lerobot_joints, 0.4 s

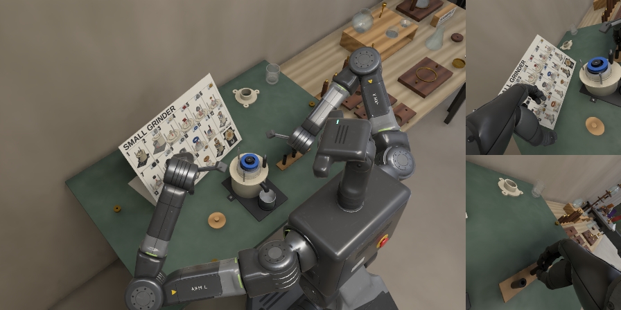R joints 116 35 -125 135 -111 96 -25, 367 -208 855, 0 0 -100, 56 -83 0, 4, tips 15 38 124, 24 60 125, 6 55 125, -10 40 63, -21 39 57. L joints 77 59 -35 125 85 -95 28, 409 222 1052, 0 0 -100, -86 50 0, 68, tips 15 -5 124, 24 -88 125, 6 -88 125, -10 -40 66, -21 -39 60. Torso joints 229. Base. Camera -160 529 2078, 44 -37 -82, -65 -76 -1
{"right_j1.pos": 116.1, "right_j2.pos": 35.4, "right_j3.pos": -124.7, "right_j4.pos": 135.4, "right_j5.pos": -110.8, "right_j6.pos": 96.0, "right_j7.pos": -24.6, "right_grip.pos": 4, "right_thumb_x.pos": 15.2, "right_thumb_y.pos": 38.4, "right_thumb_z.pos": 123.7, "right_index_x.pos": 24.0, "right_index_y.pos": 60.2, "right_index_z.pos": 125.3, "right_middle_x.pos": 5.7, "right_middle_y.pos": 55.0, "right_middle_z.pos": 124.8, "right_ring_x.pos": -9.8, "right_ring_y.pos": 40.4, "right_ring_z.pos": 62.8, "right_little_x.pos": -20.9, "right_little_y.pos": 39.3, "right_little_z.pos": 56.6, "left_j1.pos": 76.7, "left_j2.pos": 59.2, "left_j3.pos": -35.0, "left_j4.pos": 125.1, "left_j5.pos": 84.9, "left_j6.pos": -95.2, "left_j7.pos": 28.5, "left_grip.pos": 71, "left_thumb_x.pos": 15.1, "left_thumb_y.pos": -5.0, "left_thumb_z.pos": 124.5, "left_index_x.pos": 24.3, "left_index_y.pos": -87.9, "left_index_z.pos": 125.1, "left_middle_x.pos": 6.3, "left_middle_y.pos": -88.2, "left_middle_z.pos": 125.1, "left_ring_x.pos": -9.8, "left_ring_y.pos": -40.1, "left_ring_z.pos": 66.3, "left_little_x.pos": -21.2, "left_little_y.pos": -38.8, "left_little_z.pos": 59.7, "t1.pos": 229.3, "forward.pos": 0.0, "left.pos": 0.0, "turn_left.pos": 0.0}

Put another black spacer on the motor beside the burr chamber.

{"right_j1.pos": 120.0, "right_j2.pos": 34.7, "right_j3.pos": -120.4, "right_j4.pos": 134.9, "right_j5.pos": -104.3, "right_j6.pos": 97.8, "right_j7.pos": -27.0, "right_grip.pos": 0, "right_thumb_x.pos": 15.9, "right_thumb_y.pos": 47.6, "right_thumb_z.pos": 121.0, "right_index_x.pos": 22.7, "right_index_y.pos": 52.5, "right_index_z.pos": 122.6, "right_middle_x.pos": 5.5, "right_middle_y.pos": 51.1, "right_middle_z.pos": 123.2, "right_ring_x.pos": -9.8, "right_ring_y.pos": 40.4, "right_ring_z.pos": 58.9, "right_little_x.pos": -20.8, "right_little_y.pos": 39.3, "right_little_z.pos": 54.1, "left_j1.pos": 76.7, "left_j2.pos": 59.2, "left_j3.pos": -35.0, "left_j4.pos": 125.1, "left_j5.pos": 84.9, "left_j6.pos": -95.1, "left_j7.pos": 28.4, "left_grip.pos": 71, "left_thumb_x.pos": 14.9, "left_thumb_y.pos": -5.2, "left_thumb_z.pos": 124.5, "left_index_x.pos": 24.2, "left_index_y.pos": -88.1, "left_index_z.pos": 125.1, "left_middle_x.pos": 6.3, "left_middle_y.pos": -88.4, "left_middle_z.pos": 125.1, "left_ring_x.pos": -9.9, "left_ring_y.pos": -40.2, "left_ring_z.pos": 65.7, "left_little_x.pos": -20.9, "left_little_y.pos": -38.7, "left_little_z.pos": 59.8, "t1.pos": 229.4, "forward.pos": 0.1, "left.pos": 0.1, "turn_left.pos": 0.0}
